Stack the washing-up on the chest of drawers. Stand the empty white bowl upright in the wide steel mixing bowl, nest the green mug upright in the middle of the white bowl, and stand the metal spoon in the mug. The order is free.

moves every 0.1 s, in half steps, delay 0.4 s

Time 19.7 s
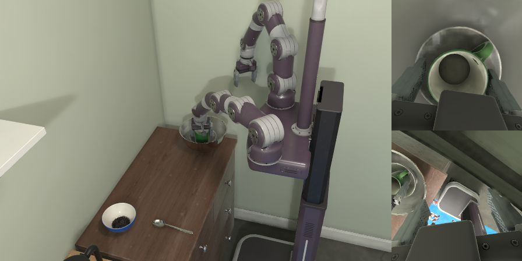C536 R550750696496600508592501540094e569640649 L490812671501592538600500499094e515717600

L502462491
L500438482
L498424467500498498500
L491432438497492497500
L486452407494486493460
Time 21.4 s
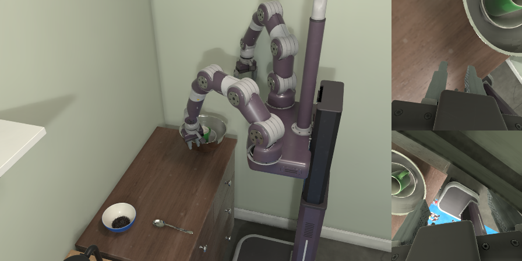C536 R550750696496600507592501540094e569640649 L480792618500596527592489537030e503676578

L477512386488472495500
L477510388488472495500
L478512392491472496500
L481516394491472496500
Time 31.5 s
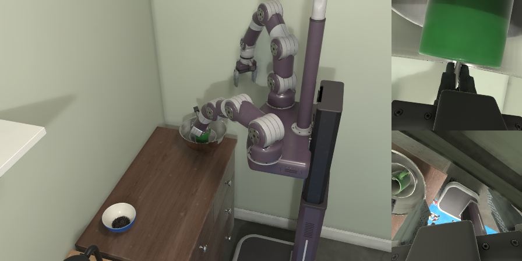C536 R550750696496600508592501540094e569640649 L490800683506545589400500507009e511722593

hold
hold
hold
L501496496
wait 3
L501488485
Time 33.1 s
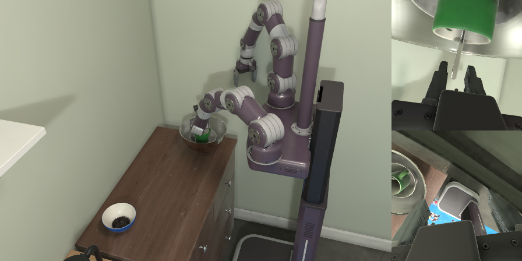C536 R550750696496600507592501540094e569640649 L490789670505545589400499506029e509704589

L528458409
Re500498500 L526468420e515464443
Re500498500 L522476435e525482441
L515488461e516492465
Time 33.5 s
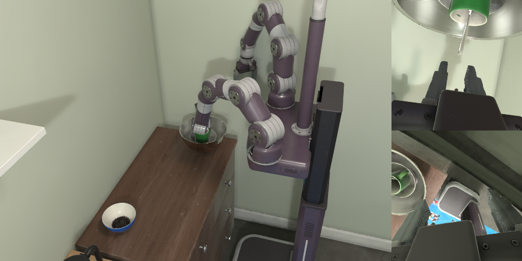C536 R550750696496600507592501540094e569640649 L493777654504546589400499505029e508689582

Re500498500 Le505498488
hold
hold
hold
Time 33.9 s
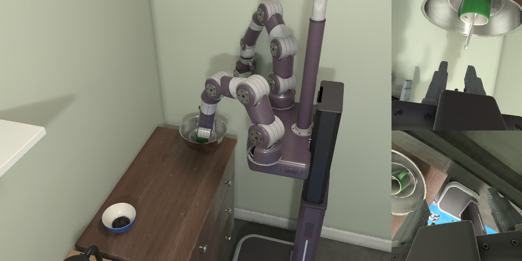C536 R550750695496600508592501540094e569640650 L498770638505545589400499506029e512679569

hold
hold
hold
hold
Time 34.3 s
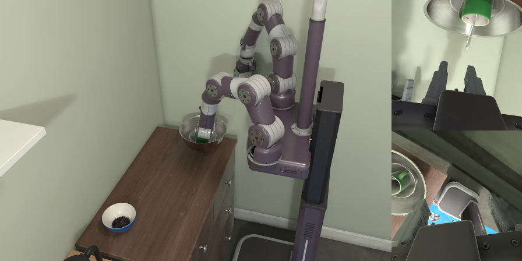C536 R550750696496600508592501540094e569640650 L498771638505546589400500506029e512680569

hold
hold
hold
hold
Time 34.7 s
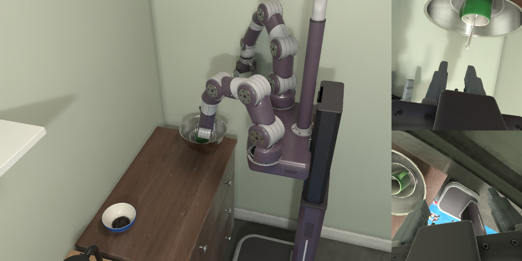C536 R550750696496600508592501540094e569640650 L499770638505546589400500506029e512680569

hold
hold
hold
hold
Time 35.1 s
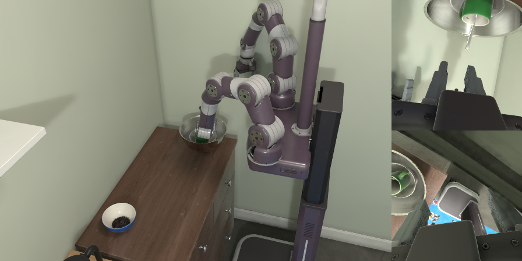C536 R550750696496600508592501540094e569640650 L498771638505546589400500506029e512680569

hold
hold
hold
hold
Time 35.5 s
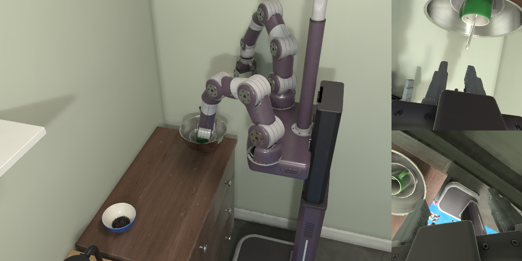C536 R550750696496600508592501540094e569640650 L499770638505546589400500506029e512680569

done
